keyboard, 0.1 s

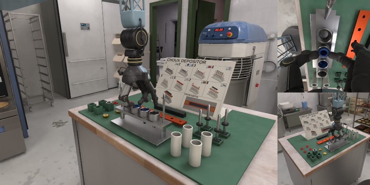R -16 266 703, 1 100 1, 72 -1 70, 25, tips 0 -26 158, 30 95 176, 0 23 160, -30 95 176. Camera 1277, -1 28 96, 100 2 0

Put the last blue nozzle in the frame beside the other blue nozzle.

> z7 thumb 0 -3 1 middle 0 2 1
